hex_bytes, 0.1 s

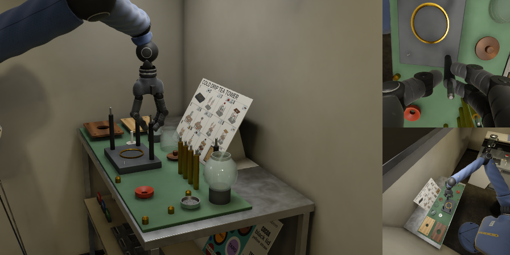R -147 470 1487, 1 100 0, 89 -1 46, 11, tips 0 -17 176, 15 16 178, -15 17 178. Base. Camera 643, 0 31 95, 100 -1 0

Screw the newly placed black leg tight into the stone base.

7FD80480580380380BD20800800800800800800800812800800800800
